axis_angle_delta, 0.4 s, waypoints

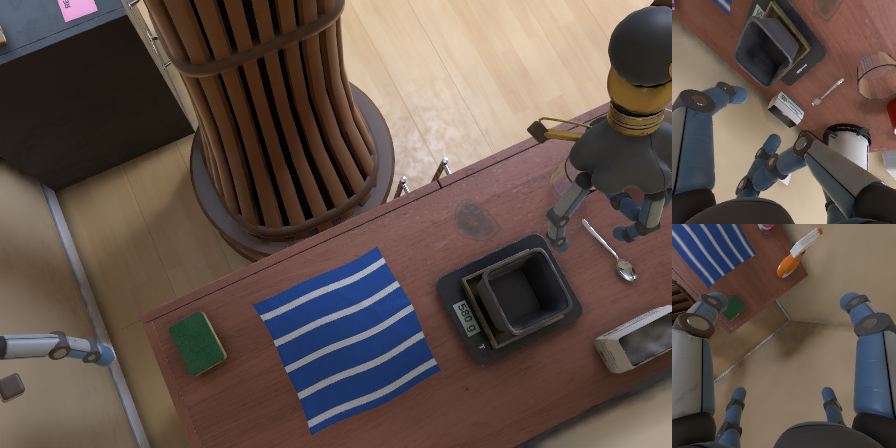R 485 -484 399, 37 4 -93, 17 -98 3, 195, tips 0 -110 179, 109 0 179, 0 109 179, -109 0 179. L 570 297 266, 50 -2 -87, -87 2 -50, 0, tips 0 -35 122, 80 0 179, 0 -20 179, -80 0 179. Camera 591 -147 1096, -21 10 -97, 42 91 1

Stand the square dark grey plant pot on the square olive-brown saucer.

right position: 0.0 0.0 0.0
left position: 0.0 0.4 0.1; rotation: 0.09 0.08 0.99 0.7; gripper: 0.0; thumb: 0.0 0.0 0.0; index: 0.0 0.0 0.0; middle: 0.0 0.0 0.0; ring: -0.1 0.0 0.0
